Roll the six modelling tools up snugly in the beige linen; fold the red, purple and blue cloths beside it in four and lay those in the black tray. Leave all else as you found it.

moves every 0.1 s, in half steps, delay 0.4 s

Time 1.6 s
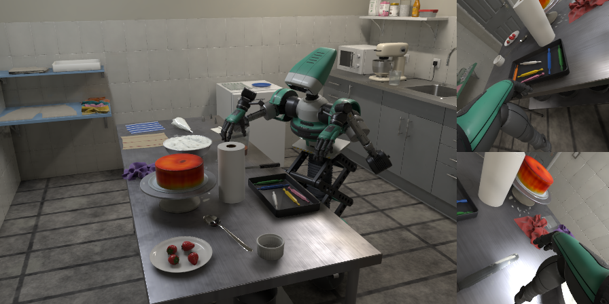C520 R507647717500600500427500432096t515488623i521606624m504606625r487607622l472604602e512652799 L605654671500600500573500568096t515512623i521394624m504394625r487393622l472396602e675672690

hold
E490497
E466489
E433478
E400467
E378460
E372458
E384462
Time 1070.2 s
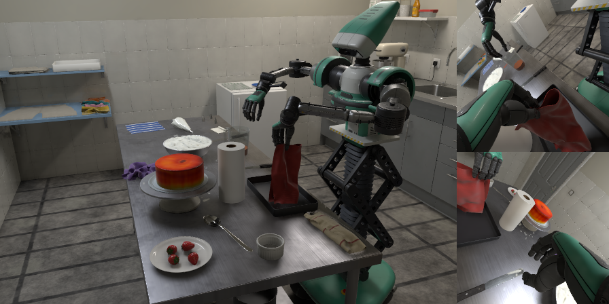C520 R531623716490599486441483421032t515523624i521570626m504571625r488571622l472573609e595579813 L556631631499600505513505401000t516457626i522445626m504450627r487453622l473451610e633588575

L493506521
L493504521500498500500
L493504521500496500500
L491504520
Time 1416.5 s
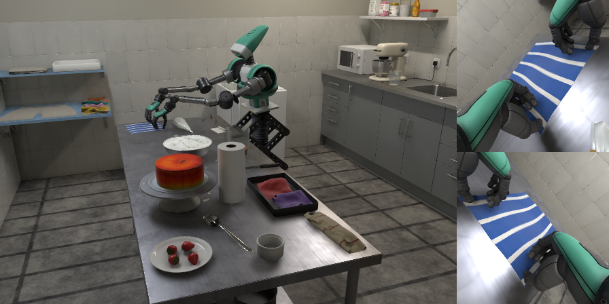C520 R366683929497600498430497429023t515527624i521565626m504565625r488565622l472568609e452634995 L384683889497600500600503499023t514472624i521435625m504434625r488433621l472432609e494638882

R499508497t501506500i500494500m500495500r500494500l500495500 L497508503t501496500i500505500m500505500r500504500l500505500
R501508498t501505500i500493500m500494500r500494500l500495500 L499508504t501496500i500506500m500505500r500504500l500505500
R501508498t501506500i500493499m500494500r500494500l500495500 L499508504t500496500i500506500m500505500r500504500l500505500
R499508497t501505500i500493498m500494500r500494499l500495500 L497508503t500497501i500506500m500506500r500504500l501505500
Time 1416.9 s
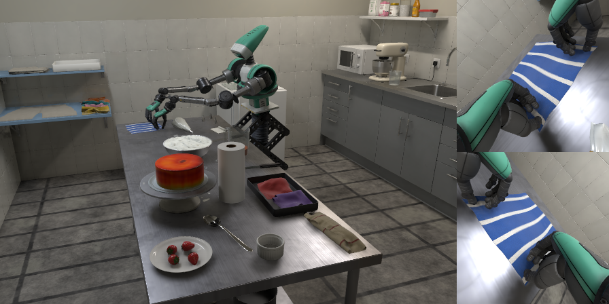C520 R366683929497600498430497429010t514532625i521557626m504559626r488557622l472561609e452634995 L384683890497600500600503499011t515467624i521442626m504441626r488439621l472439609e494637882

R499508496t500505500m500494500r500495499l500494500 L497508503t500497501i500506499m500506500r500504500l501505500
Rt500505500m500494499l500494500 Lt501496500i500506498m500506499r500504500l500505500
Rt501506499r500498500 L499510502t501494500m500505500r500504500l500505500
R500510500t501507499 Lt501493500r500504500
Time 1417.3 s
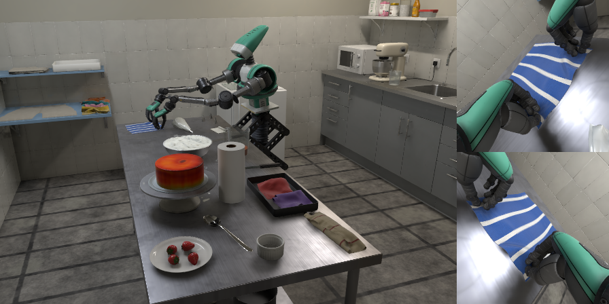C520 R366683928497600498430497429000t515538625i521549625m504552626r488550622l472555609e453634994 L384683890496600500600504499001t514463624i521448626m504447626r488443621l472445609e494637883

Rt501507499l501499500 Lt501492500r500504500
Li499499500m500502499r500505500
Rt501505498i499498499 Lt502490497i499503499m500504498
Rt502510496i499495498m500496498 Lt502485495i499507498m501505497
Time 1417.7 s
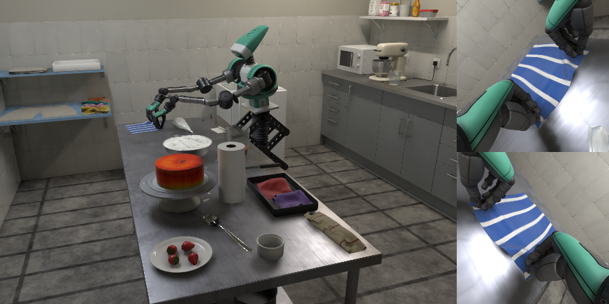C520 R367683928497600498430497429000t514540625i521550625m504548626r488547621l472550609e453634994 L384683890496600500600504499000t514461626i522451625m504451626r488448621l472451609e494637883

Rt502513495i499493497 Lt502484494i499509497
hold
hold
hold
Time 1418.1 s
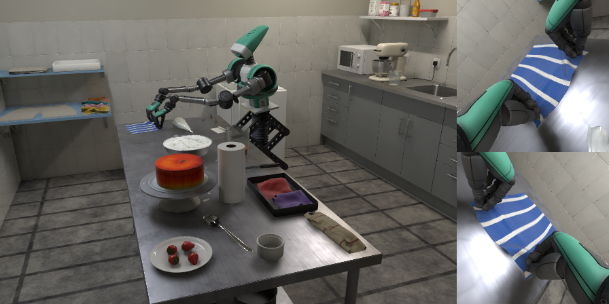C520 R367683928497600498430497429000t514542625i521551626m504548626r488547621l473549609e453634994 L384683890496600500600504499000t514459626i521450626m503451626r488453621l473451609e494637883

Rt503516494i499490496m501495498 Lt502479493i499510496m500507497
R498506499t503519492i499488495m501495497 L497508501t503476491i499512495m500508496
Rt503519492m501495497 L497506501
R498502499 L498504499t503476490
R500498500 L500498500t503478491
R500494500 L500494500
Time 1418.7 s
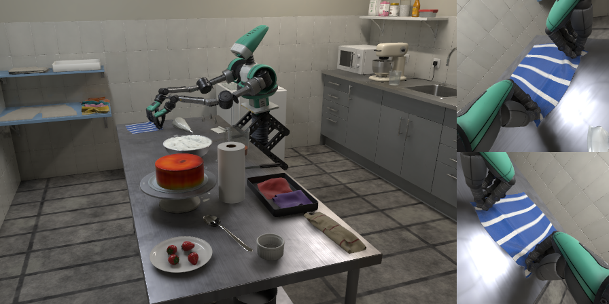C520 R367683928497600498430497429000t514545624i522551626m503546625r488547621l473549609e453634994 L384683891496600500600504499000t514457625i522452625m503452626r488453621l473451609e494637883

R500488500 L500490500
R502484501 L500486500
R501482503 L502482501
R501484503 L501482503
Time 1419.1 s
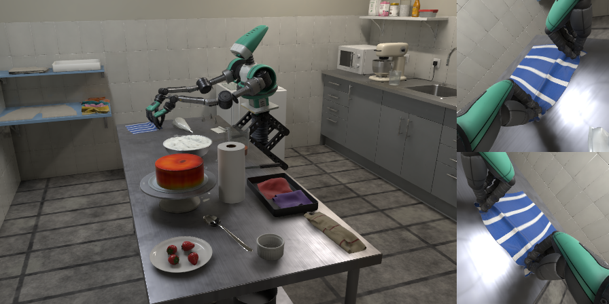C520 R366683928497600498430497429000t514546623i523551626m504545624r488547621l473549609e452634995 L384683890497600500600503499000t514452624i524452625m503454625r488453621l473451609e494637883

R499484502 L499484502
R500484500 L500484500
R500486500t501501500i497497499m500504501r500504500l500504500 L501486498t501506502i497497501m501495501r500496500l500497500
R500490500 L501490498t501507501l500496500
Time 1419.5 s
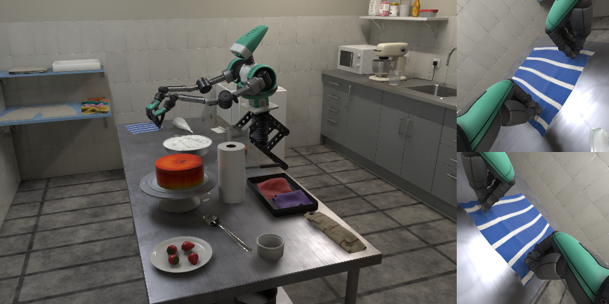C520 R366679928497600498430497429000t515547623i523551626m504545624r488547621l473549609e452634996 L384680891497600500600503499000t514450623i524453625m503455624r488453621l473451609e494637882

Rt501502499i498495498m500503500
Rt501505498i499493498
R503500499t501508497i499492497m500501500 Lt502499499i499504498m500499500
Rt501511496i499490496m501500500 Lt502496499i498506498
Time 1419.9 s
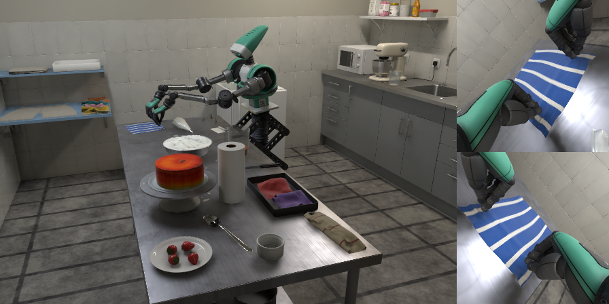C520 R366677928497600498430497429000t515545624i522553626m504547624r488549621l473552609e452633996 L384677890497600500600503499000t514450623i523449626m504453625r488450621l473449609e493636882

Rt501509497i499491497 Lt502494498i498507497m500499500
Rt502510496i498490496 Lt502493498i498508497m501500500
Rt501508496i498490496 Lt502497499i499506498
Rt501507498i499491497 Lt502496499
